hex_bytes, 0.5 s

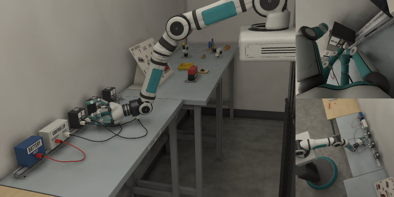R -301 555 1361, -98 12 -16, 18 87 -45, 58, tips 0 -74 147, -12 4 125, 9 14 148, 13 -17 93, -6 -5 145. Base. Camera 610, -2 33 94, 100 7 0

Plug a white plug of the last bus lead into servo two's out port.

8067F684E800800800B9E800800800800800800800800800800800800800800800800800800
